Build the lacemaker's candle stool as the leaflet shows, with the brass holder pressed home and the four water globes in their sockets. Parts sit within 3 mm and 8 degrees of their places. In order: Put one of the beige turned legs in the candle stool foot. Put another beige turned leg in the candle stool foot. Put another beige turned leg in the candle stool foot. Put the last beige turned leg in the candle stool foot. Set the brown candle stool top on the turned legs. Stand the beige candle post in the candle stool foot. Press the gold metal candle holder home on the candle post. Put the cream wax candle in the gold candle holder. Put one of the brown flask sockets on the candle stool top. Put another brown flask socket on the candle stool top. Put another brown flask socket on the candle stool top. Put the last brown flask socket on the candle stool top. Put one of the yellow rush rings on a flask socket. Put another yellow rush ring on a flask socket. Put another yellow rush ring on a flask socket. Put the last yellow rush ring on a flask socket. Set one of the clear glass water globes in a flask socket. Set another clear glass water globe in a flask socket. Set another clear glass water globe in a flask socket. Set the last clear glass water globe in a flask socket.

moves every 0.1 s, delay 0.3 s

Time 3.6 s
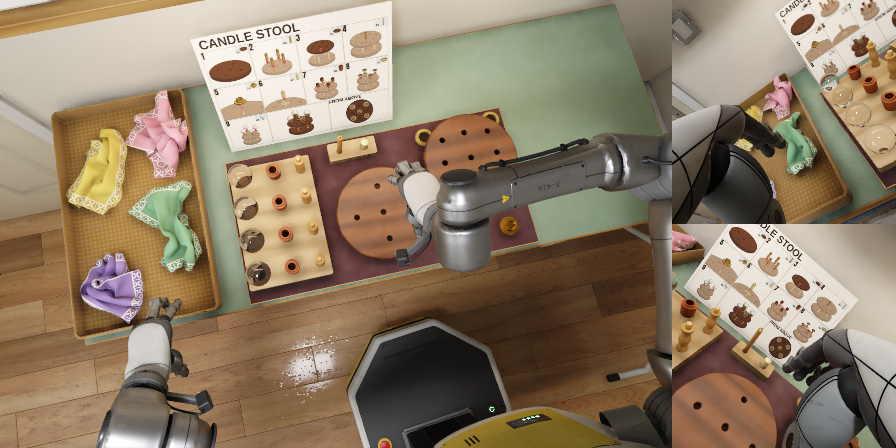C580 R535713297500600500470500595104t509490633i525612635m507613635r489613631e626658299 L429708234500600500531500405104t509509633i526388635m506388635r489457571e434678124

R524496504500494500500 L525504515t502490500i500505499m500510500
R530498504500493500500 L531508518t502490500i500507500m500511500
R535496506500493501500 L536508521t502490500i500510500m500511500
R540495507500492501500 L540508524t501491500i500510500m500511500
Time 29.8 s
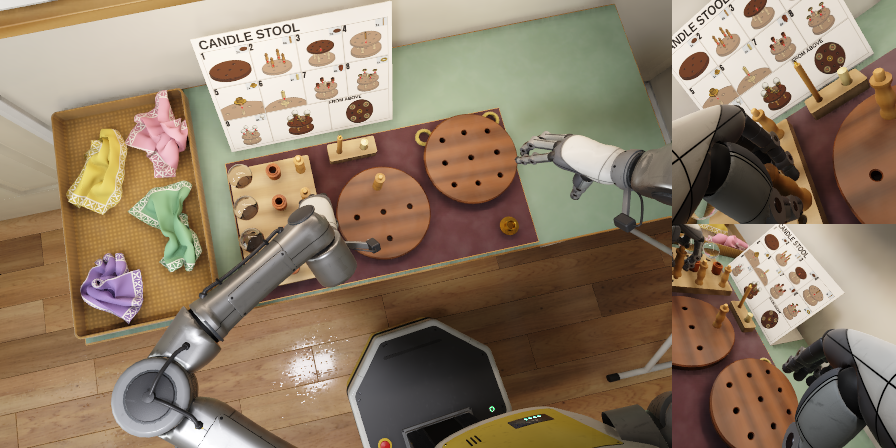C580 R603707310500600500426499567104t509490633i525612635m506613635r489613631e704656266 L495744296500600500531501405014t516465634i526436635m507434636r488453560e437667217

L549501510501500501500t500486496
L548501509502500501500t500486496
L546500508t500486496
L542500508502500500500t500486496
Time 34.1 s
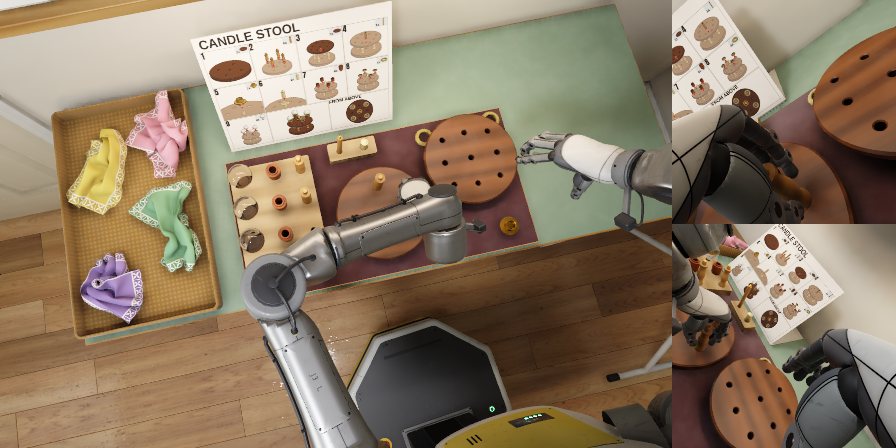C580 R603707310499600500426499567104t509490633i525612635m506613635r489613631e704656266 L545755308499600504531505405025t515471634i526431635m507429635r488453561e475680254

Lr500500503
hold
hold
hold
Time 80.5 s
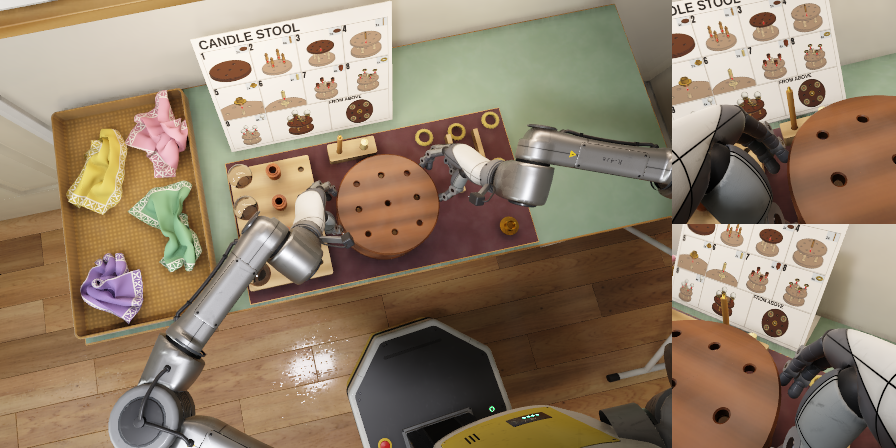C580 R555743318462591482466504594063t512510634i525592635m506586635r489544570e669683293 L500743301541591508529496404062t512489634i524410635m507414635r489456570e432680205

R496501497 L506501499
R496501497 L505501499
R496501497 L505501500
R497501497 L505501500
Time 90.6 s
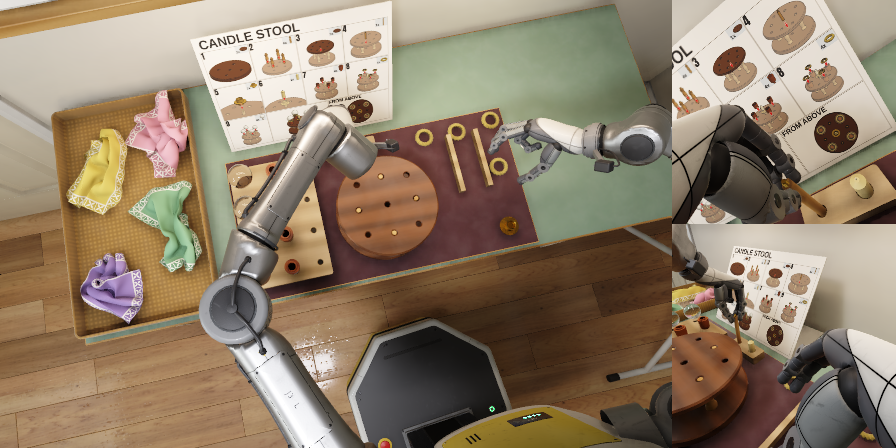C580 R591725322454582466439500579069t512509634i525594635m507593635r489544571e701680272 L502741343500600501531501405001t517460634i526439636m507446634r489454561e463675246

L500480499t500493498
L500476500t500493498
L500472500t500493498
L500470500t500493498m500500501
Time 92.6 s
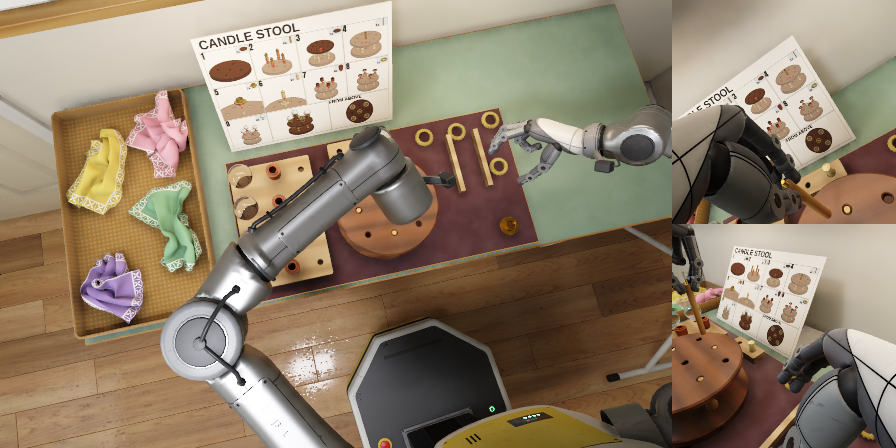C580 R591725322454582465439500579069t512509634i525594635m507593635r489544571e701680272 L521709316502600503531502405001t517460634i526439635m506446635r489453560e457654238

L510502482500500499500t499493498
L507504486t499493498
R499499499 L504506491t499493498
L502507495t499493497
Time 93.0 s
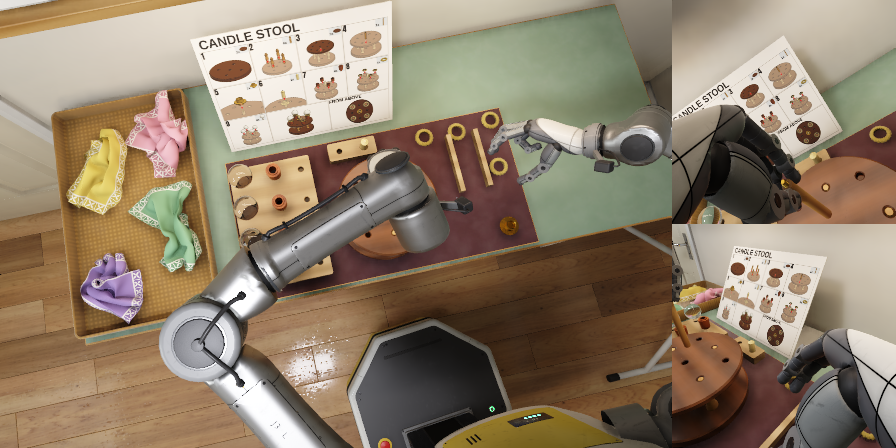C580 R591725322454582465439500579069t512509634i525594635m507593635r489544571e701680272 L526710308502600504531503405001t517460634i526439635m506446635r489453560e457653238

L500507497t499493497
L500505498t499493498
Lt499494499
Lt499496499i499506498r500501501
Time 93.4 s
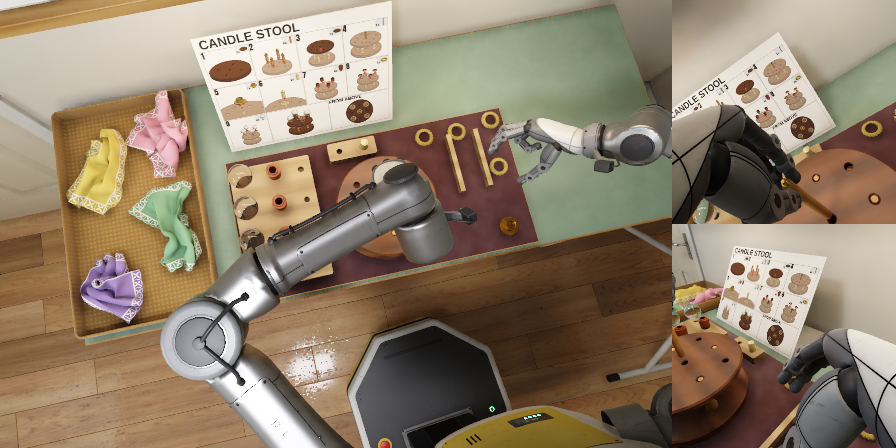C580 R591725322454582465439500579069t512509634i525594635m507593635r489544571e701680272 L528712304503600503531503405001t517460634i526439635m506446635r489453560e457654239

L499499499t499495498r500501502
Lt499495498r500501502
Lt499495498r500500502
Lt499495499
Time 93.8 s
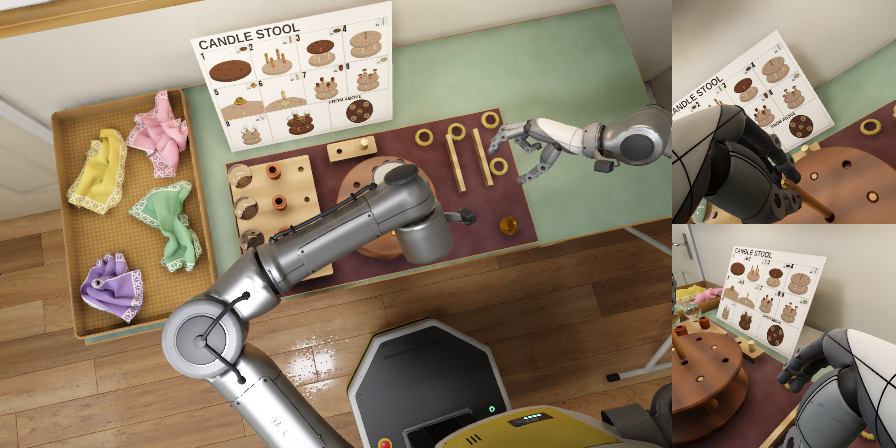C580 R591725322454582465439500579069t512509634i525594635m507593635r489544571e701680272 L528714304502600503531502405002t517461634i526439635m506446635r489454560e457655239

L499500498t499495499
L499502498501500501500t499495499
L499503498t499495498i498505498
L500503498501500502500t499495498
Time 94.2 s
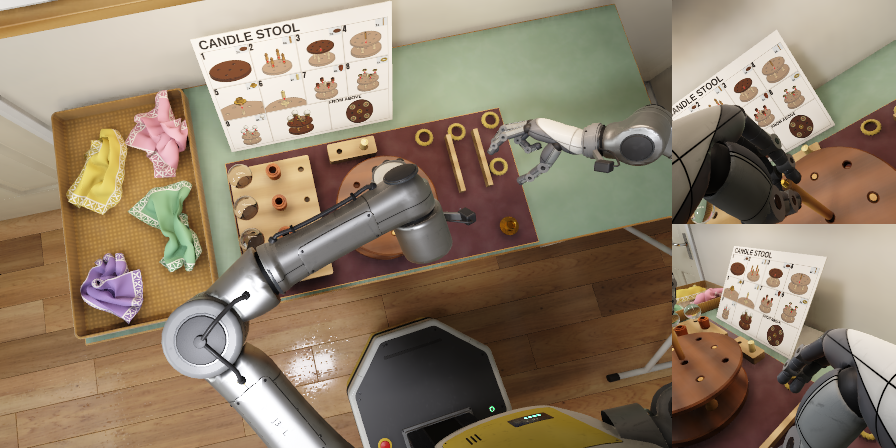C580 R591725322454582465439500579069t512509634i525594635m507593635r489544571e701680272 L528714304503600503531502405002t517461634i526439635m506446635r489454563e457655239

L500504498t499495498
L500504498t499495499
L499504498t499495499i499506498
L499504498t499495498
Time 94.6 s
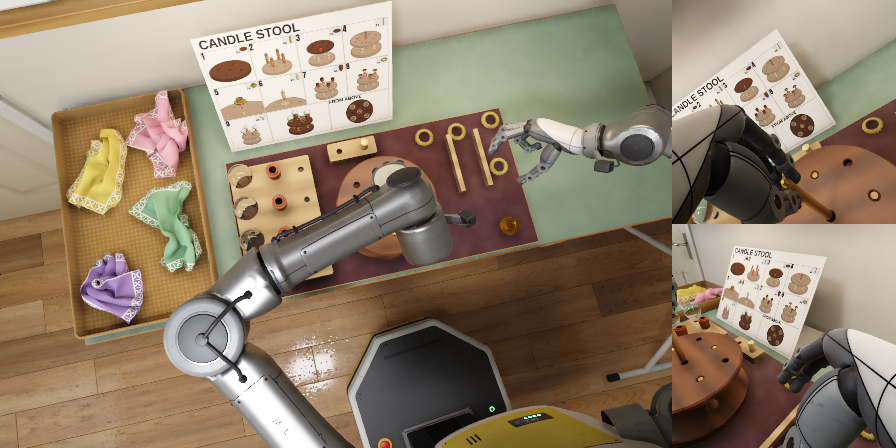C580 R591725322454582465439500579069t512509634i525594635m507593635r489544571e701680272 L528715304500600504531504405002t517461634i526439635m506446635r489454563e458655239

L499504499t499494498
L499504499t499494498
L499505499t499494499
L500507499t499494499
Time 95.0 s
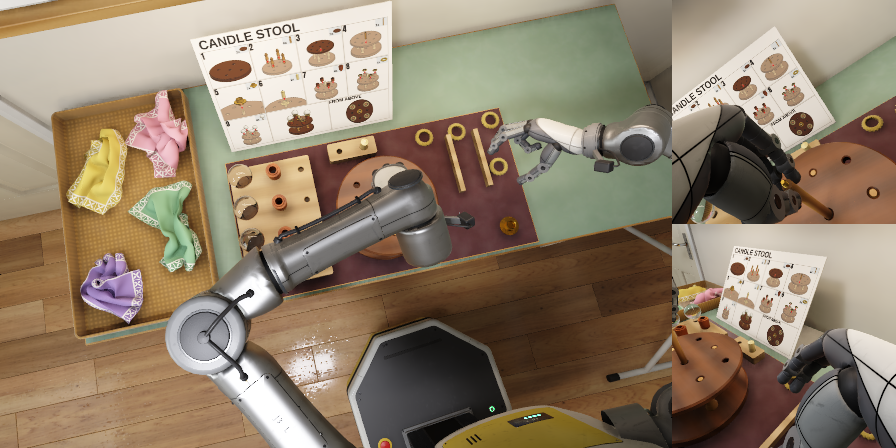C580 R591725322454582465439500579069t512509634i525594635m507593635r489544571e701680272 L528717304500600504531504405002t517461634i526439635m506446635r489454563e458656240

L500508499t499494498
L500508498t499495498
L500509498t499495498
L499509499t499495498
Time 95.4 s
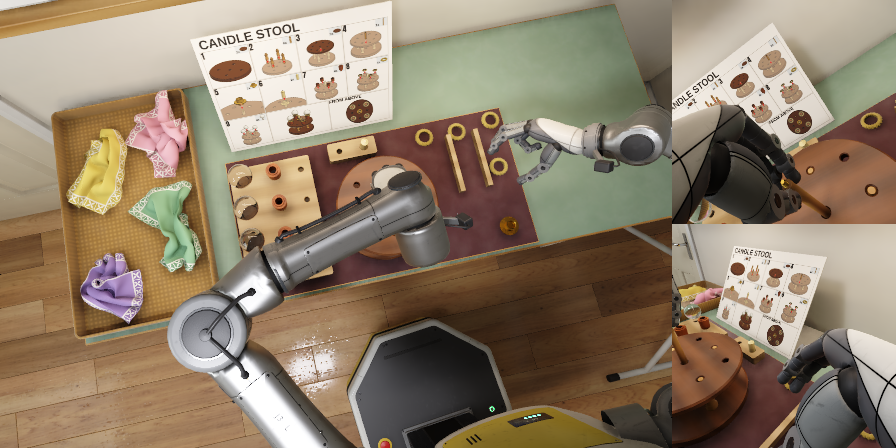C580 R591725322454582465439500579069t512509634i525594635m507593635r489544571e701680272 L528720304500600504531504405002t517460634i526439635m506446635r489454563e458657240

L499509499t499495498
L499509499t499495499
L499508498t499495499
L499507499t499494499
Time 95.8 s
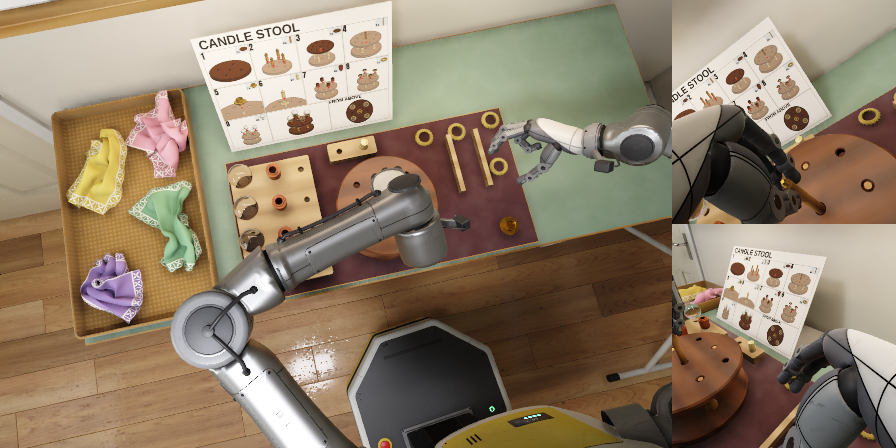C580 R591725322454582465439500579069t512509634i525594635m507593635r489544571e701680272 L528724304500600504531504405002t517460634i526439635m506446635r489454563e458660241

L499506499t499494498
L499505499t499494498
L499503498t499495498
Lt499495498
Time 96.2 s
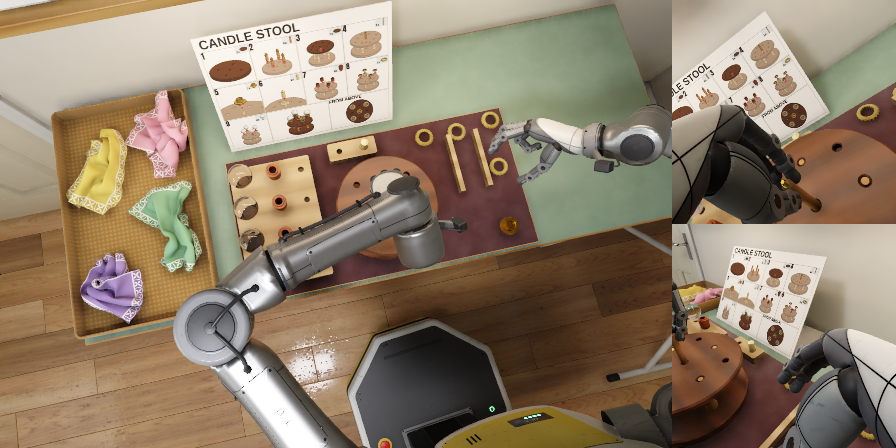C580 R591725322454582465439500579069t512509634i525594635m507593635r489544571e701680272 L528728304500600504531504405002t517460634i526439635m506446635r489454563e458662241

Lt499495498
Lt499494499
Lt499494499
L500500499t499494498
L500503499t499494498
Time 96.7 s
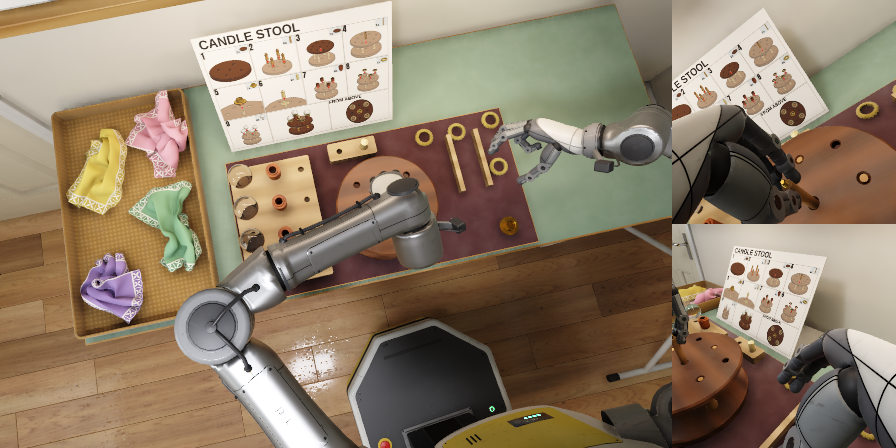C580 R591725322454582465439500579069t512509634i525594635m507593635r489544571e701680272 L528729304500600504531504405002t517461634i526439635m506446635r489454563e458663241

L500506499499500500500t499495498
L499507499t498495498
L499508499t498495498
L500508499t499494499
L500508498t499494499
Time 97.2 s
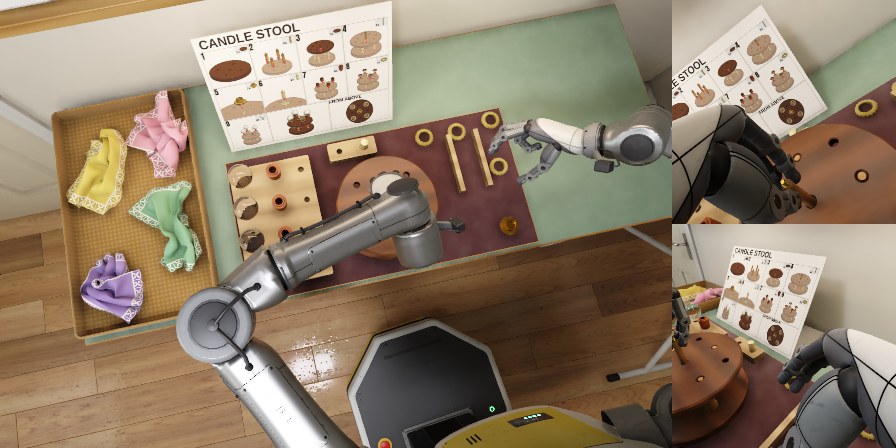C580 R591725322454582465439500579069t512509634i525594635m507593635r489544571e701680272 L528731304500600504531504405002t517460634i526439635m506446635r489454563e458664242

L500507498t499494498
L499506498t498495498
L499505499t498495498
L499504499t498495498
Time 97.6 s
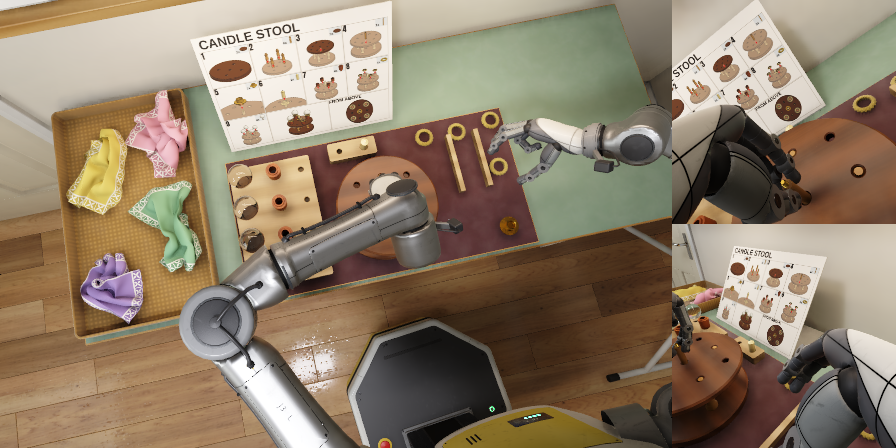C580 R591725322454582465439500579069t512509634i525594635m507593635r489544571e701680272 L528735304500600503531503405002t517460634i526439635m506446635r489454563e459666242

L500504499t498494498
L500503499t498494499
L499503499t498494499
L499503499t498494498
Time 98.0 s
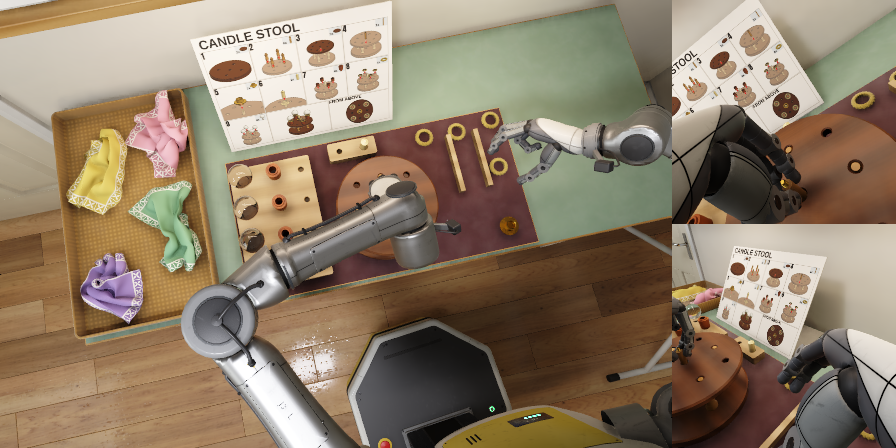C580 R591725322454582465439500579069t512509634i525594635m507593635r489544571e701680272 L528737304500600503531503405002t517461634i526439635m506446635r489454563e459667242

L499504498t498494498
L500503498t498494498r500500499
Lt498494498
Lt498494498
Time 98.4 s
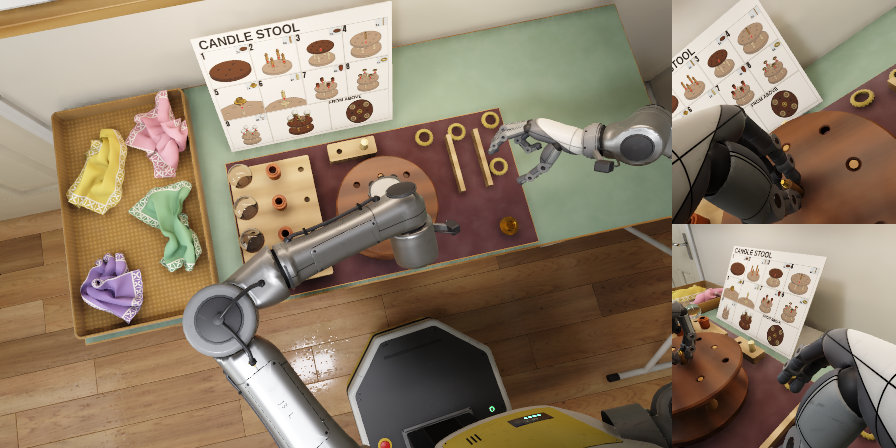C580 R591725322454582465439500579069t512509634i525594635m507593635r489544571e701680272 L528739304500600504531503405002t517460634i526439635m506446635r489454563e459668242

L499499499t498494498
Lt498494498
R500499498t500501500i500497500m500497500 Lt499497499i499503499
R501500497500501499500t501505500i500493500m500493500 Lt500500501i500501500
R501501495501502498500t501508500i500490500m500490500 Lt500501500i500499500m500499500
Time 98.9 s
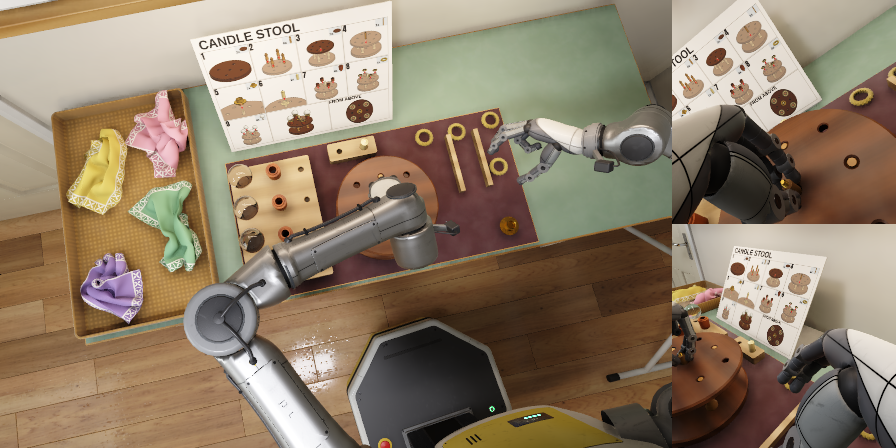C580 R591725322454582465439500579069t512509634i525594635m507593635r489544571e701680272 L528739304500600504531503405002t517460634i526439635m506446635r489454562e459669243

R502501493503502496500t501509500i500495500m500495500
R504502490503503494500t501503500i500496500m500496500 Lt500501499i500499500m500498500
R505504488503504493500t500503500 Lt500501500i500499500m500498500
R506505485504505492500t500506499i500495500m500495499r500500499 L500498499t499504500i500495500m500493500r500500501
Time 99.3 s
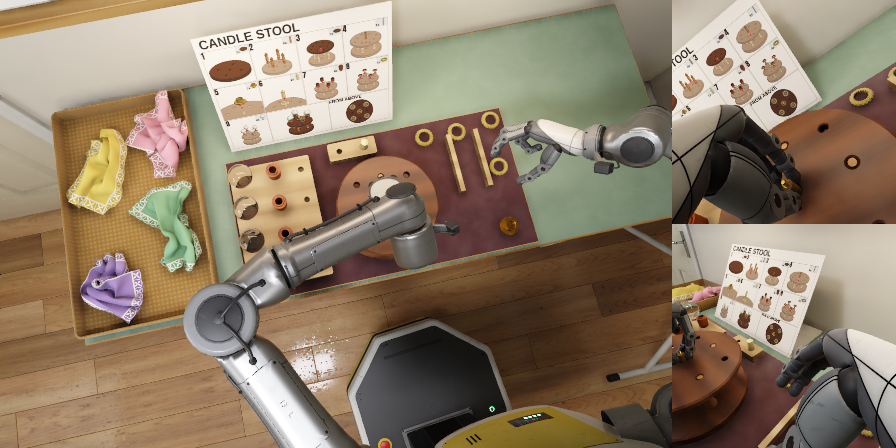C580 R591725321455583466440500580057t512513634i525587635m506586635r489544571e702679271 L528740304500600503531503405004t517462635i526438636m506445635r489454562e459669242

R507506482505505491500t500500499i500499500m501500500r501500500 L500496499t499508500i500492499m500488500r500501504
R509507480505505490500t500499500m500501500r500500501 L499492498t498511500i500490500m500485501r500502507
R510509478505506489500r500500501 L499489498t498512500i500490500m500486501r500502506
R511512477505506489500 L499484498t499509500i499492500m500489500r500501504
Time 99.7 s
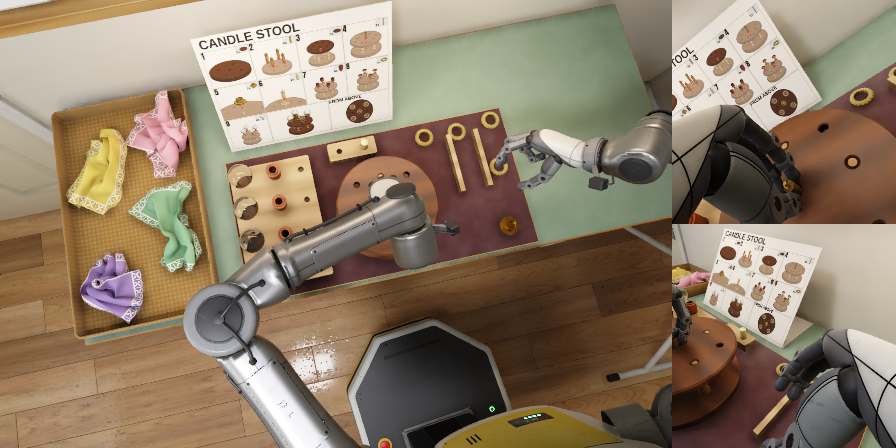C580 R594727317461588473445501583046t513520634i525582636m506582635r489544571e703673269 L528739304500600503531503405008t516463634i526436636m506442635r489454562e459669243

R511514477505506489500 L498480498t499504500r500500502
R510517478505506489500e495496504 L493478497i500498500r500500502
R508518480505506489500 L484479494t500499500
R506519483505506489500 L474484491500500498500
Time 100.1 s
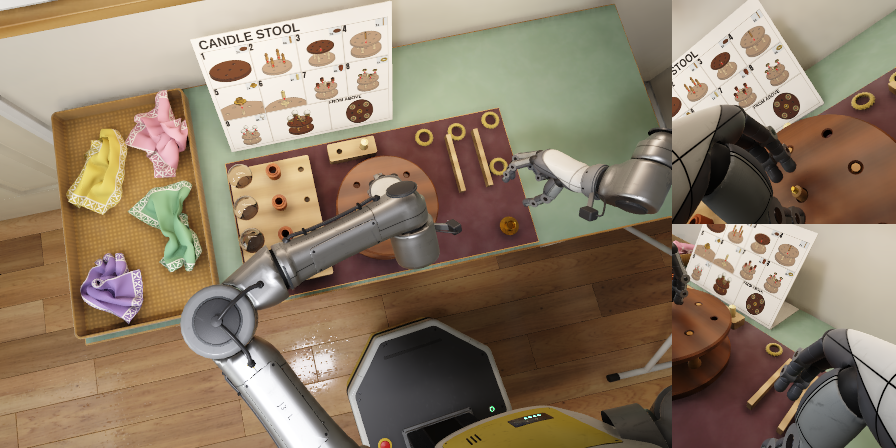C580 R599732309472595483453502588048t513518634i525582636m507583635r489544572e705666267 L528735304500600504531503405037t514477634i526423635m506424635r489457569e459666242

R504520485505506489500 L466491488500501496500
R503521487504505490500 L459496486500502494500
R502520490504504492500 L455499484501503492500
R501519492503504493500 L453500483502504490500
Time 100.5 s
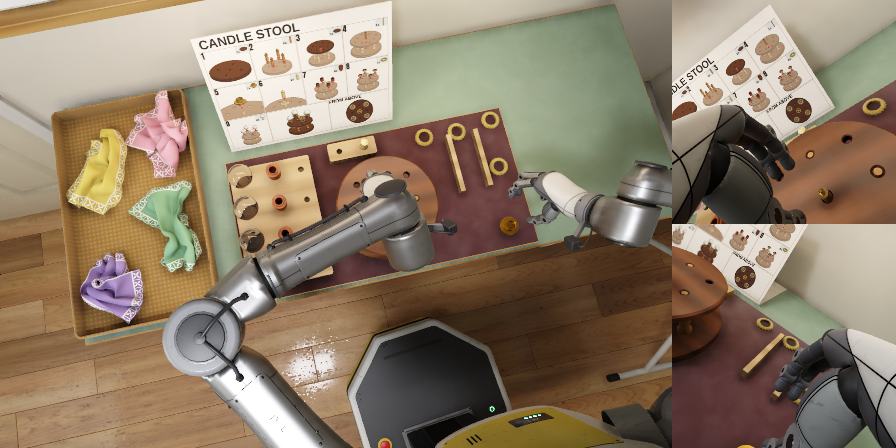C580 R603739303483598491460502592048t513519634i525582636m506583635r489544572e704666268 L524728303500600504531503405040t514477634i526421635m507421635r489457571e453661236

R501519494503503494500 L453502482502504488500
R500518495502502496500 L454503482502505487500
R500516496 L457505483502505486500
R500514497 L461506485502505486500
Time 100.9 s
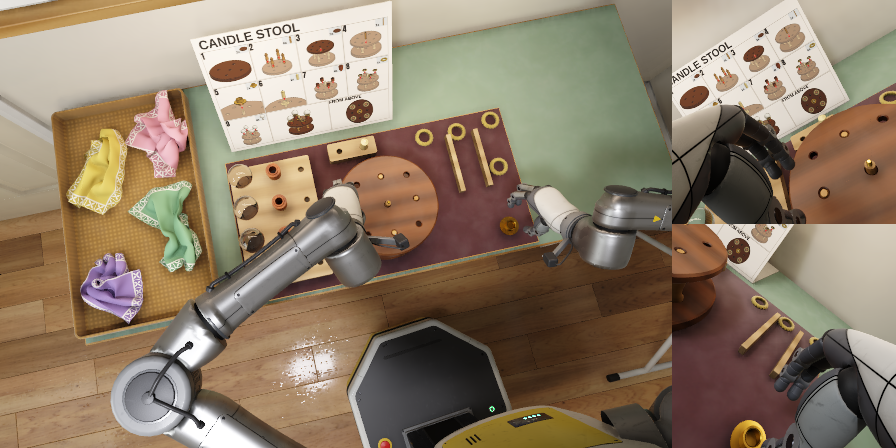C580 R606749299496600499468500595048t513519634i525582636m506583635r489544572e700672273 L505726296512599505527502404039t514477634i526421635m506421635r489457571e438662216

R501513497 L465506487502505486500
R501511498 L469505488502505486500
R501509498 L474505490502504487500
R500507498 L479504492502504488500
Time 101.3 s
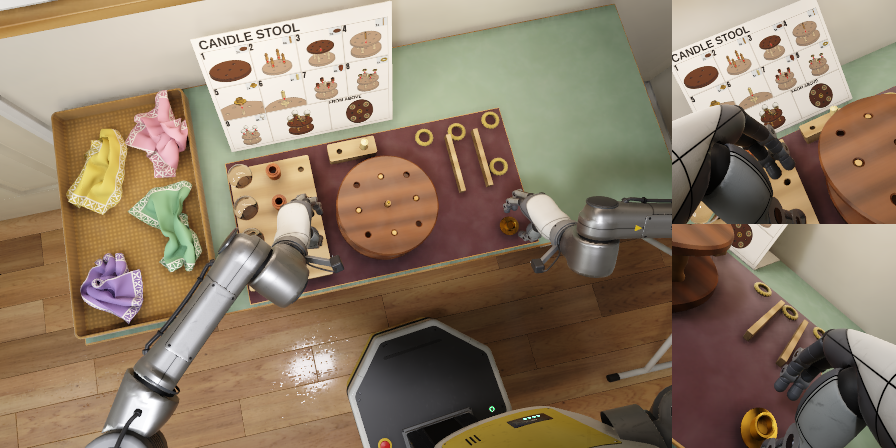C580 R606756297499600500470499595048t513519634i525582636m506583635r489544572e697678275 L488728289530595506520500402039t514477634i526421635m506421635r489457571e428664192

R500506498 L483504493502503490500
R501504498 L487503495502502492500
R501503499 L492502497501502494500
L496501498
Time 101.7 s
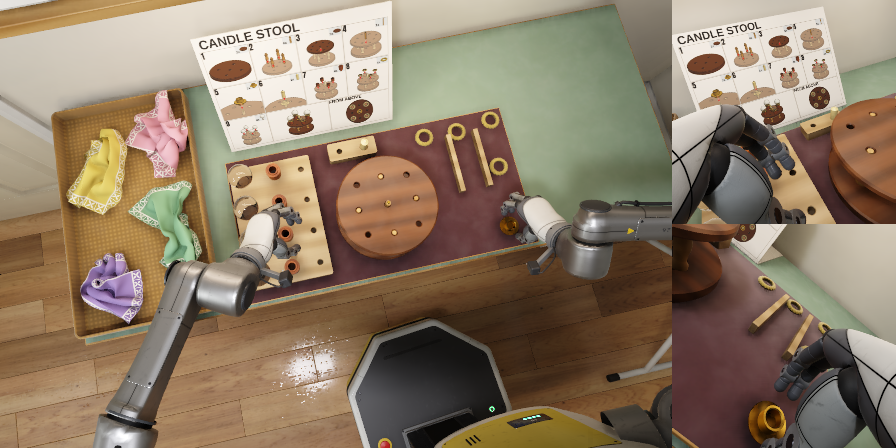C580 R606760297499600500470499595048t513519634i525582636m506583635r489544572e697681276 L478730285547588506513500401039t514477634i526421635m506421635r489457571e425669178

hold
hold
hold
hold
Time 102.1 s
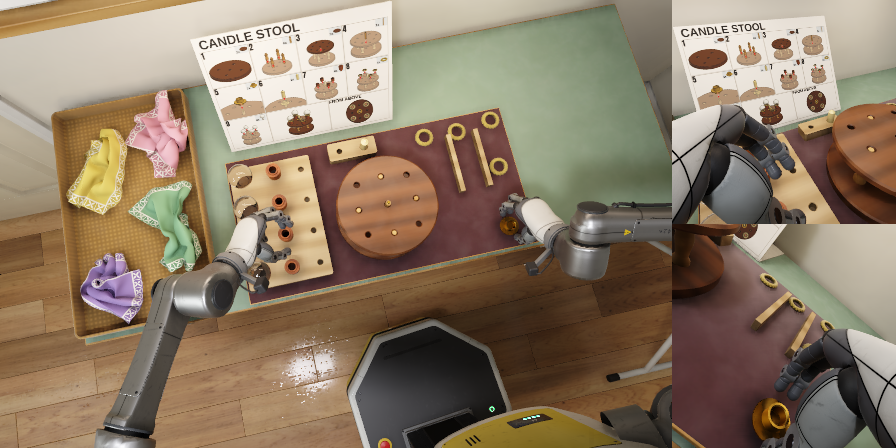C580 R606762297499600500470499595048t513519634i525582636m506583635r489544572e697682276 L473731284554584506511500401039t514477634i526421635m506421635r489457571e425673174

hold
R502500499 L502499500
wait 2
L501500499
hold
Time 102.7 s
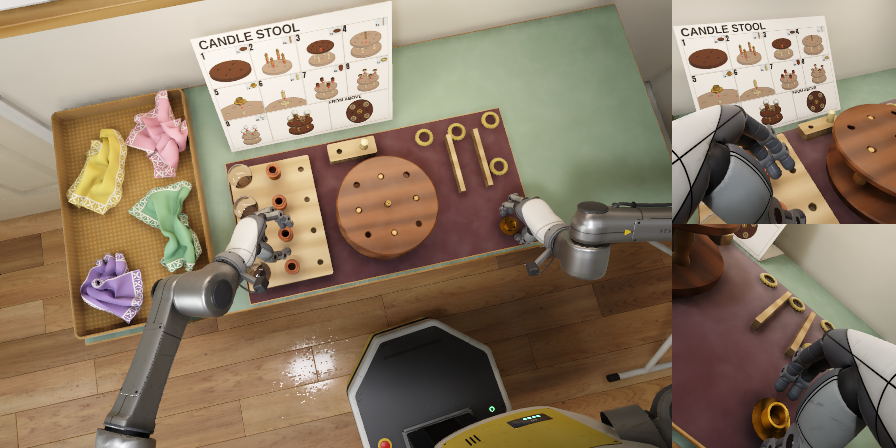C580 R606762297499600500470499595048t513519634i525582636m506583635r489544572e697682276 L474731284554584506511500401039t514477634i526421635m506421635r489457571e425673174

Rt500503500i500498500m500499500 L501499499
R500500500t501506500i500495500m500495500
R500502499i500495500
R501503499t501505500i500495500m500495500
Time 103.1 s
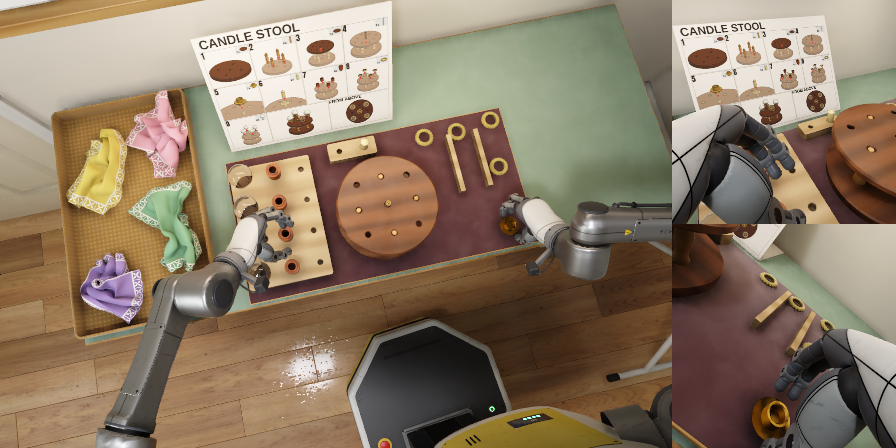C580 R606762297499600500470499595048t513519634i525582636m506583635r489544572e697682275 L474731284554584506511500401039t514477634i526421635m506421635r489457571e425674174

R501502499t501504500i500495500m500495500
Rt501504500i500495500m500495500
Rt501504500i500495500m500495500
Rt501504500i500495500m500495500
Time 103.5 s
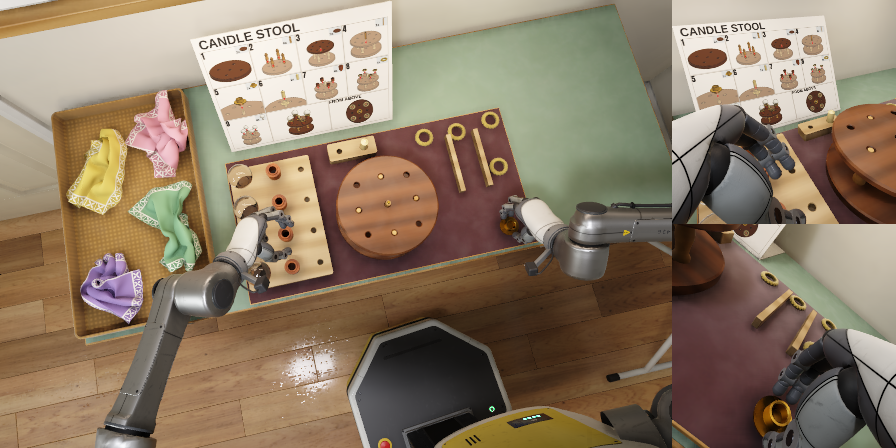C580 R606763297499600500470500595035t514525634i525576636m506577635r489544572e697682275 L474731284554584506511500401039t514477634i526421635m506421635r489457571e425673174

Rt501504500i500495500m500495500
Rt501504500i500495500m500495500
Rt501504500i500494500m500495500
Rt500501500i500499500m501500500
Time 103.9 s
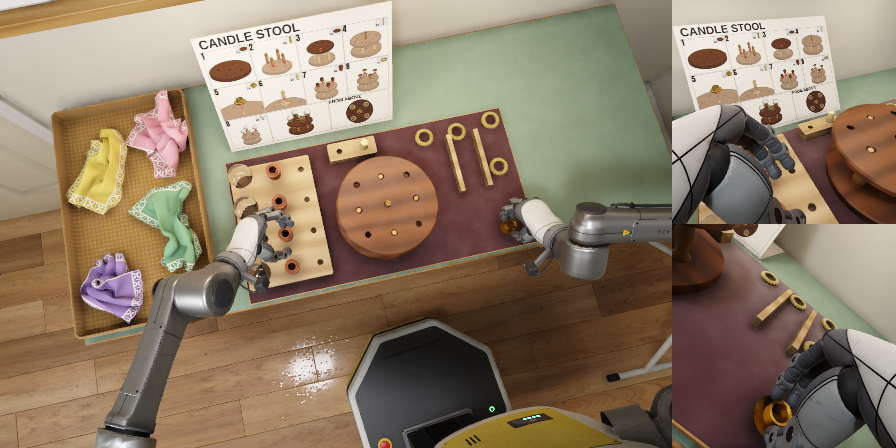C580 R606763297499600500470499595023t515530634i525569636m506570635r489544572e697682275 L474731284554584506511500401039t514477634i526421635m506421635r489457571e425673174

Rt501511497i499495498m500496498r500500498
Rt502522493i498490496m500491496r500500497
R500500499t503529489i498486495m499487494r500500497
Rt503527490i498486495r500500497
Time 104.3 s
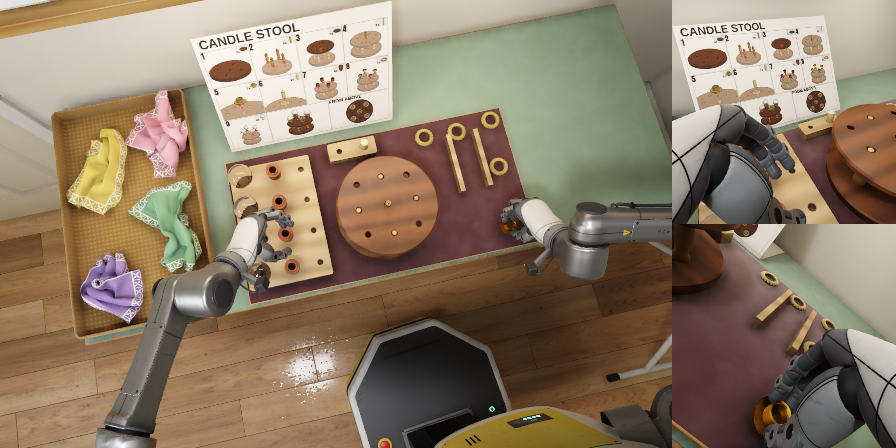C580 R606763297499600500470499595020t515531635i526567636m507567636r489544572e697682275 L474731284554584506511500401039t514477634i526421635m506421635r489457571e425673174

Rt503528490i498485495m499486494r500500497
Rt503527490r500500497
Rt503527490r500500497
Rt503528489r500501497
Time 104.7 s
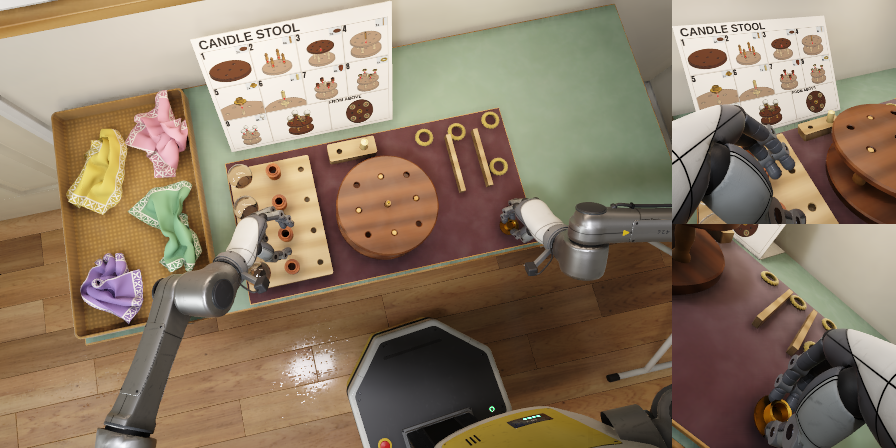C580 R606763297499600500470499595016t516534634i526566635m507567635r489544567e697682276 L474731284554584506511500401039t514477634i526421635m506421635r489457571e425673174

Rt503528489r500501497
Rt503528489r500501497
R501498499t503527490r500501498
R501495500t503527490
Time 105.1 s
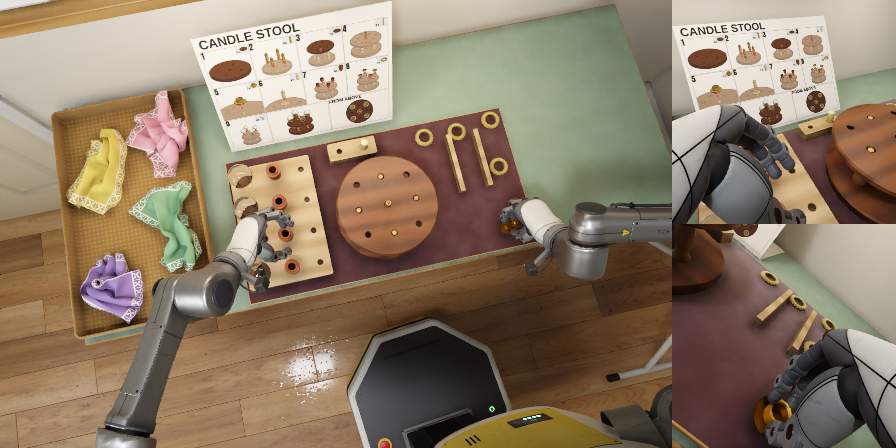C580 R606763297499600500470499595016t516534634i527565636m507566635r489544563e697682276 L474731284554584506511500401039t514477634i526421635m506421635r489457571e425673174

R501491500t503527490r500502499
R500487499t503527490
R500482499t503527490
R499478499t503527490
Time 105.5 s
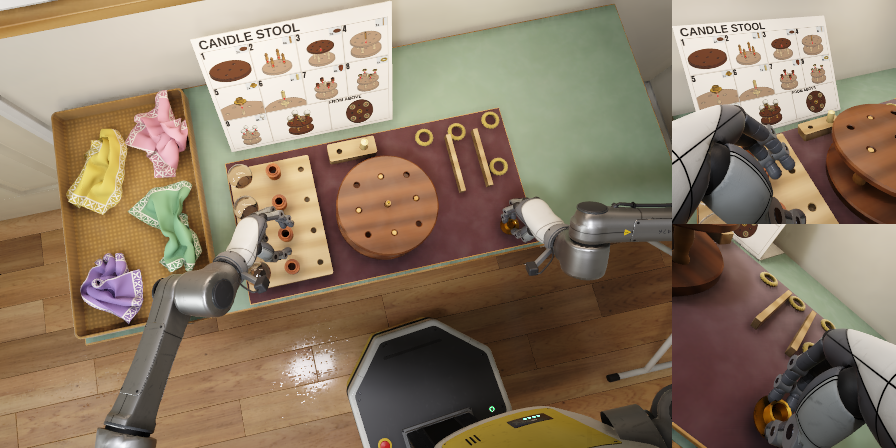C580 R606762297499600500470499595016t516534634i527565636m507566635r489545561e697682275 L474731284554584506511500401039t514477634i526421635m506421635r489457571e425673174

R497474500t503527490
R494471500t503527490
R487468500t503527490
R481467500t503527490
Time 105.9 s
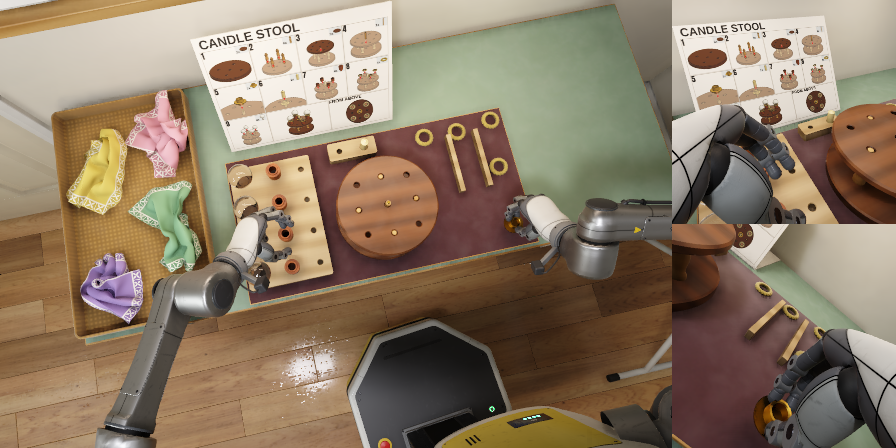C580 R606754297499600501470499595016t516534634i527565636m507566635r489547560e698678275 L474731284554584506511500401039t514477634i526421635m506421635r489457571e425673174

R475468500t503527490e476489519
R471470500t503527490
R467473500t503527490
R465476501t503527490
